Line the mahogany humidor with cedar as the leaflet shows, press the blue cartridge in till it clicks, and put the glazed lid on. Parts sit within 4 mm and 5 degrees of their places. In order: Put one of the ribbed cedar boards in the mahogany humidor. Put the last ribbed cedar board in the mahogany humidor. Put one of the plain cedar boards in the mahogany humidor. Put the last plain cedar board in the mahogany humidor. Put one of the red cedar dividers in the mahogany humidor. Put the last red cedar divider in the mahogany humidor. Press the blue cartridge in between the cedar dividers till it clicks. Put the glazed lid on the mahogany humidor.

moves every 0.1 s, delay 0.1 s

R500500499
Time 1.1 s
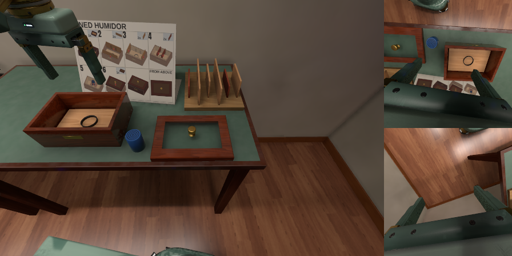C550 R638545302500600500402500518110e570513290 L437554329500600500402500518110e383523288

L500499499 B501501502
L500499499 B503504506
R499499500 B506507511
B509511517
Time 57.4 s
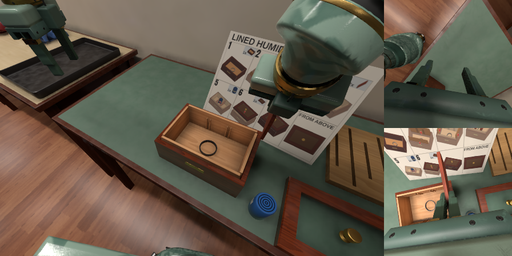C550 R540560310526587543586499449006e595513282 L424554344500600500501500600066e384525289

R446512512
R445512512e446502517
R447513511e447500512
R456518510
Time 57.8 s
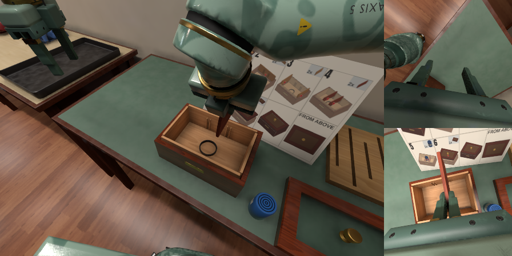C550 R518565315526587543586499449006e573513289 L424554344500600500501500600066e384525289

R467524507
R481527505
R492523502
R497514500
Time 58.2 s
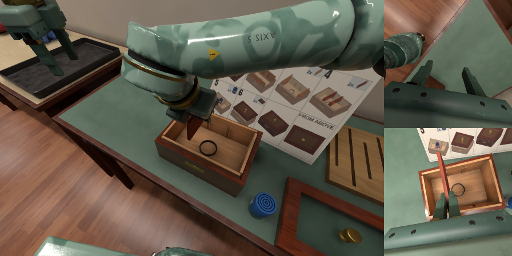C550 R506576319526587543586500449006e564520292 L424554344500600500501500600066e384525289

hold
hold
hold
R501505499
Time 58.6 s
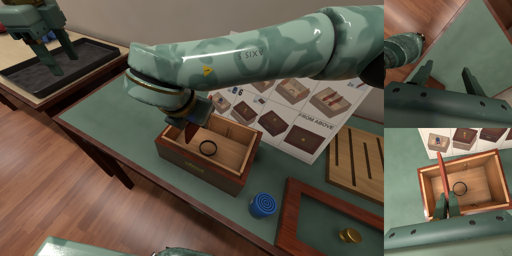C550 R505578319525587543586500449006e563521293 L424554344501600500501500600066e384525289

R501511499500500499500
R500514499e495500500
R500515499
R500514499
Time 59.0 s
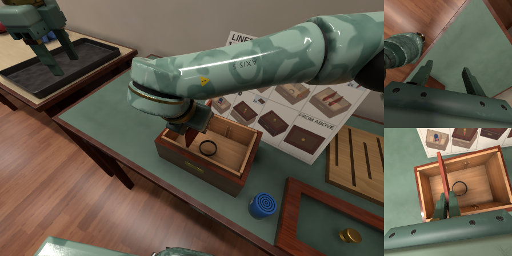C550 R505584318526586543586499449006e562522293 L424554344501600500501500600066e384525289

R500516499
R500519500
R500523499e497511502
R500523499e496507501
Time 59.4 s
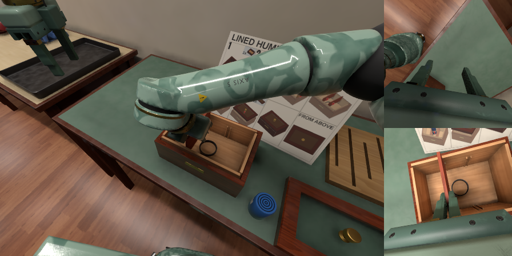C550 R505592318526586543586499449006e561527294 L424554344500600500501500600066e384525289

R500522499e497507501
R500517499e498509501
R500513499
R500506499
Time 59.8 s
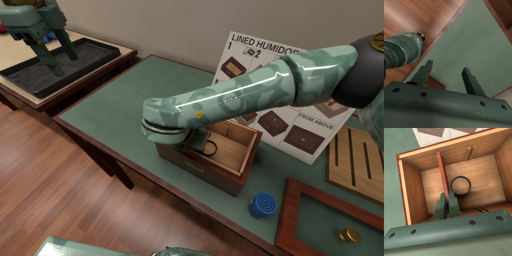C550 R505600318526586543586499449006e560531295 L424555344500600500501500600066e384525289

hold
hold
R501501499500500500520
hold
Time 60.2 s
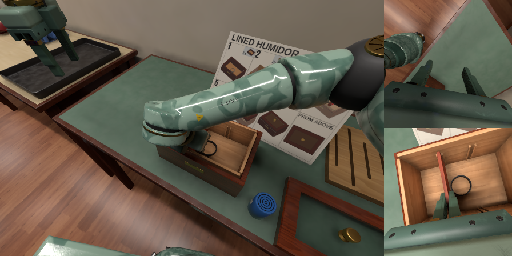C550 R505601318526587543586500449011e560531295 L424555344500600500501500600066e384525290

R500500500
hold
R500493499
R500483499
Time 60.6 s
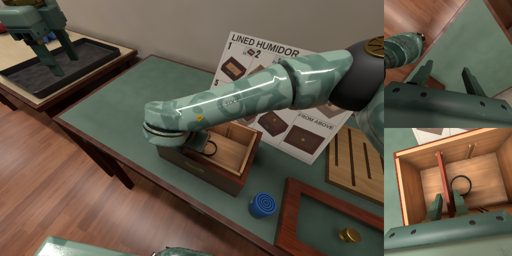C550 R505600318526587543586500449026e560530295 L424555344501600500501500600066e384525289

R503469500
R509456499
R522459497498501501500
R539474495496501502500
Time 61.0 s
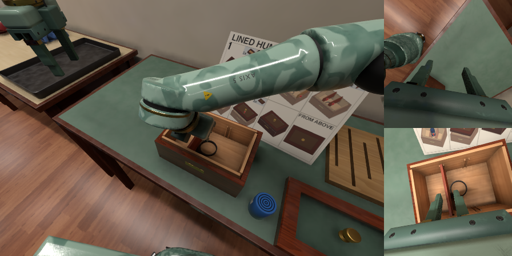C550 R510585318525587542586500449026e567520293 L424555344501600500501500600066e384525290

R552489494495500502500
R557498493495500502500
R558500492495500503500
R557500492495500503500
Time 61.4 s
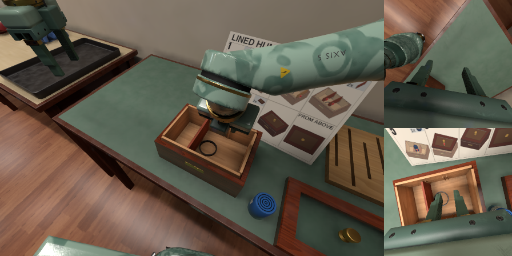C550 R532582315521591537586500450026e591519286 L424555344501600500501500600066e384525289

R557501492495500502500
R557502492495501502500
R557502492495501502500
R557501492495500502500
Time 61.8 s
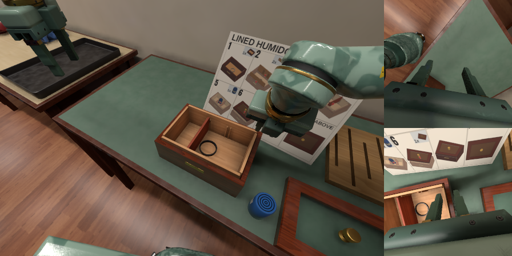C550 R556582312517594530586500449026e615522271 L424555344501600500501500600066e384525289

R557501492495500502500
R557501492495500502500
R557500493495500502500
R557500493495501502500
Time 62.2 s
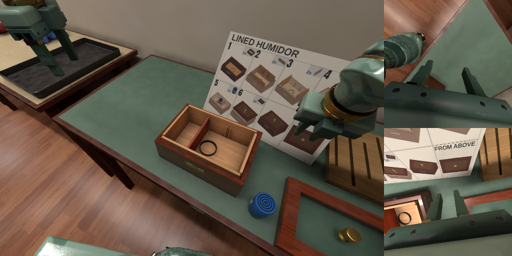C550 R581583308513596524587500450026e630526250 L424555344501600500501500600066e384525290

R556501493495501502500
R555500493495500502500
R556499493495500502500
R557499493495500502500
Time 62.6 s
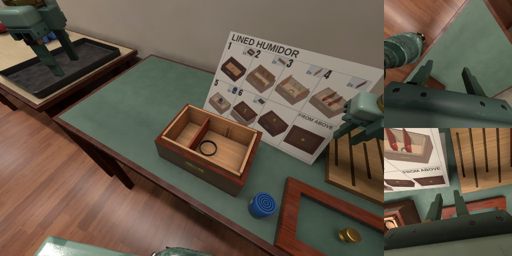C550 R605583305509598516586500450026e636530234 L424555344501600500501500600066e384525290

R556500493495501502500
R556500492495501502500
R556499492495500502500
R557499492495500502500
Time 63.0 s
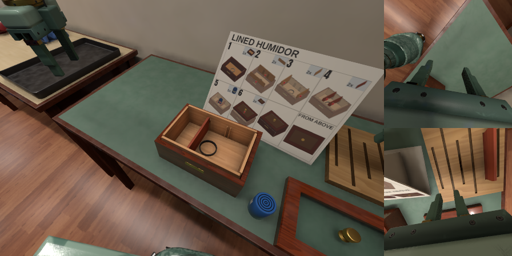C550 R628583301505599509586501450026e638533225 L424555344501600500501500600066e384525290

R556500493495500502500
R556500494495500502500
R551505495496500501500
R543514495496501501500
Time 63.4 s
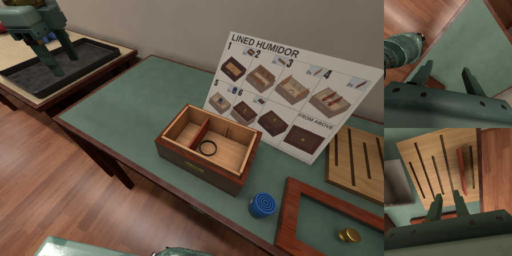C550 R652584298500600503586501450026e638533226 L424555344501600500501500600066e384525289

R530522497
R516525499499500499500
R505519500e501501504
R501508500
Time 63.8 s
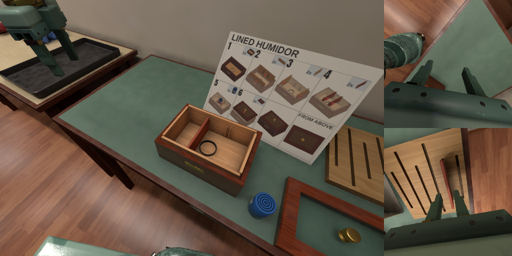C550 R660593297500600500586500449026e638534228 L424554344500600500501500600066e384525289

hold
R500500499500500500500
R500500499
hold
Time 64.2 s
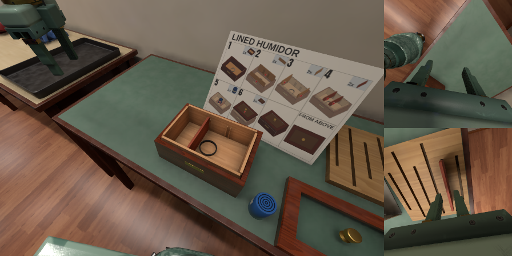C550 R660593297500600500586500449026e638534228 L424554344500600500501500600066e384525289

R499503500
R499510500
R500516499
R500520499
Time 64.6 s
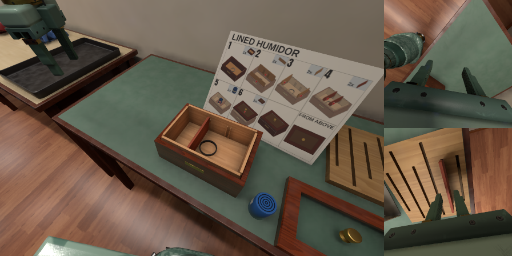C550 R660597297500600500586500450026e638535228 L424554344500600500501500600066e384525289

R499521500
R499518500
R499512500
hold
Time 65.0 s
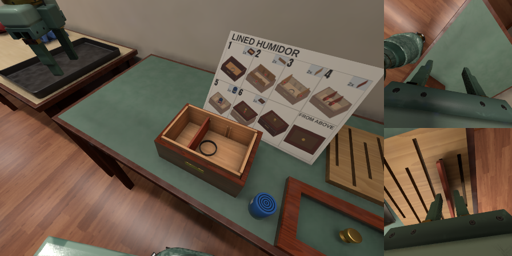C550 R660605297500600500586500449026e638537229 L424554344500600500501500600066e384525289

R500501499
hold
R500499500500500500474
R500499500
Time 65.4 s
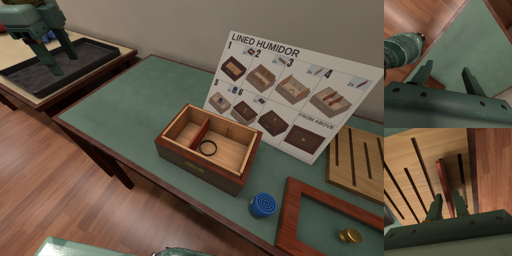C550 R660605297500600500586500449006e638537229 L424554344500600500501500600066e384525289

hold
hold
R500494499
R499484499
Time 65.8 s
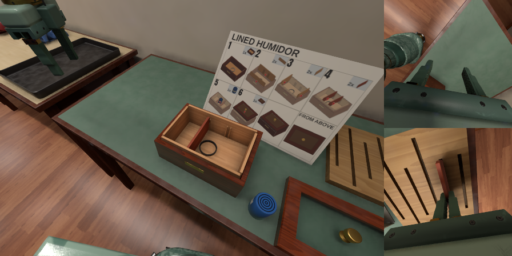C550 R660604297500600500586500449006e638537229 L424554344500600500501500600066e384525289

R498470499
R495456500
R488449499
R478451497
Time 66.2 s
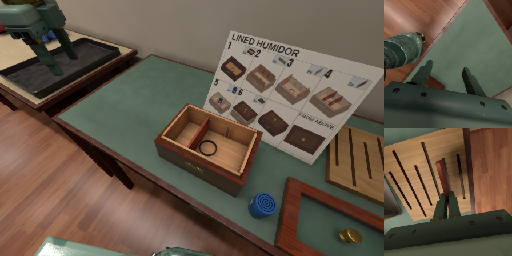C550 R657588297500600501586500449006e638533227 L424554344500600500501500600066e384525289

R467459496
R456468496
R449479495
R445488495
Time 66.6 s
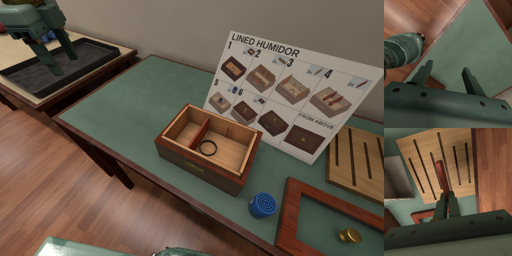C550 R640574296501600501586500449006e638531224 L424554344500600500501500600066e384525289

R443495495e498494501
R443499495e499494505
R443499496
R442500497
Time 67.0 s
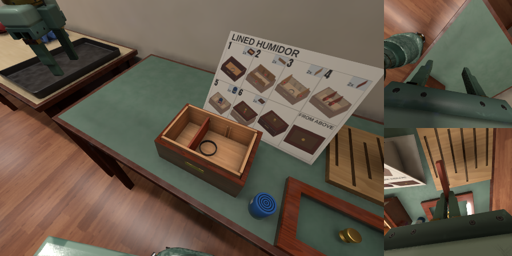C550 R617572294501600501586499449006e638529226 L424554344500600500501500600066e384525290

R443500498
R443501499
R443501501
R443500502
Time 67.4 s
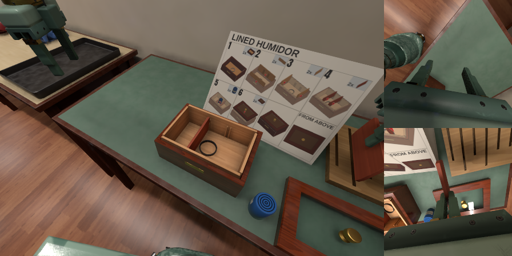C550 R593573295501600500586499449006e635526236 L424554344500600500501500600066e384525289

R443500504e484488538
R443500506
R443500508
R444501511
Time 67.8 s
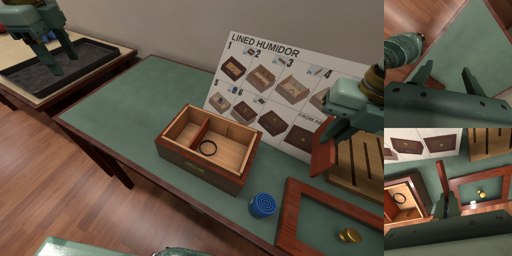C550 R569573298501600500586499449006e627521254 L424554344500600500501500600066e384525289

R445501514
R445501516
R445500518
R446500519
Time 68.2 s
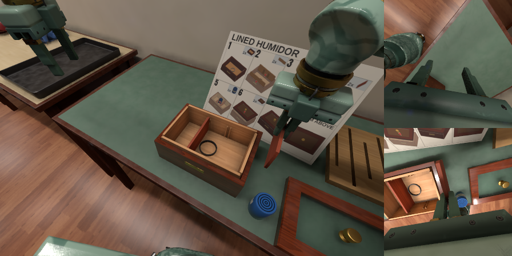C550 R547573305501600500586499449006e611520273 L424554344500600500501500600066e384525289

R447501519
R448502519
R458507515
R475514509
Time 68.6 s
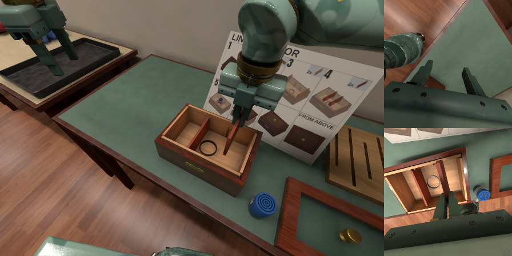C550 R528574312501600500586499450006e597519283 L424554344500600500501500600066e384525289

R489515504
hold
R499502499
hold
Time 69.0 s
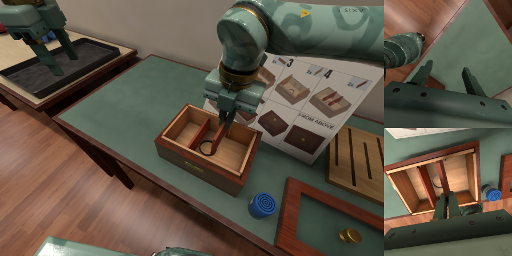C550 R524578314500600500586500449006e591522287 L424554344500600500501500600066e384525289

hold
R500505499
R500511498
R499514499
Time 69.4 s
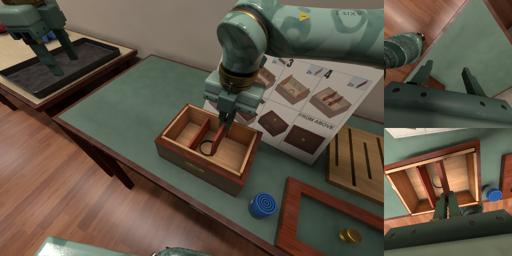C550 R523581314500600500586500449006e591524287 L424554344500600500501500600066e384525289

R500515499
R500515499
R500516500
R499519500
